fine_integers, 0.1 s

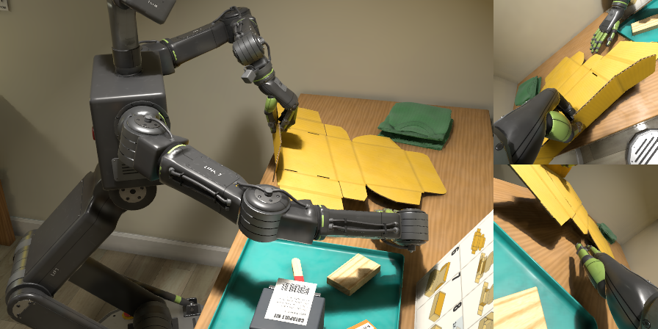R 561 -340 825, 4 20 -98, 21 95 21, 29, tips 55 104 74, 27 143 97, 4 153 102, -18 145 97, -40 123 85. L 381 -5 987, -14 5 -99, -94 32 15, 0, tips 14 -38 123, 17 -51 125, 4 -50 125, -12 -48 121, -28 -49 110. Base. Camera 67 -1422 1732, 14 85 -50, 98 -17 -2
56135,-34040,82548,3397,30836,3250,2944,5509,10381,7433,2659,14315,9659,409,15334,10188,-1790,14490,9748,-4011,12273,8465,38148,-541,98720,17782,-24797,-1826,0,1395,-3843,12343,1667,-5105,12534,449,-4992,12484,-1192,-4786,12068,-2791,-4917,10950,0,0,0

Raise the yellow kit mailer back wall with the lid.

56144,-34030,82542,3404,30836,3253,2953,5509,10383,7431,2678,14312,9712,411,15346,10174,-1772,14462,9759,-4007,12275,8462,38443,-513,100347,17626,-24576,-2352,0,1275,-6016,11363,1892,-3303,11736,408,-4455,12212,-1163,-4615,11984,-2794,-4920,10950,10,-2,7
